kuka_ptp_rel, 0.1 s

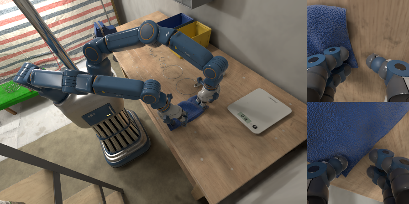R joints -39 90 22 28 -40 54 6, 543 347 36, 29 33 -90, 59 68 44, 30, tips 0 -27 116, 15 25 117, -15 25 117. L joints 46 55 33 49 134 -74 73, 528 531 25, 0 0 -100, 0 100 0, 23, tips 0 24 116, 15 -22 118, -16 -22 117. Torso joints 161. Camera 825 170 642, -58 18 -80, 47 87 -14

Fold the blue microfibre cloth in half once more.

R: PTP_REL {A1 0.00, A2 -0.02, A3 -0.01, A4 0.05, A5 -0.01, A6 -0.02, A7 0.03}
R: GRIP(37.7)
R: SET_thumb({thumb_x 0.0, thumb_y 0.9, thumb_z -0.4})
L: PTP_REL {A1 -0.01, A2 0.18, A3 -0.01, A4 -0.42, A5 0.00, A6 -0.13, A7 -0.24}
L: GRIP(23.8)
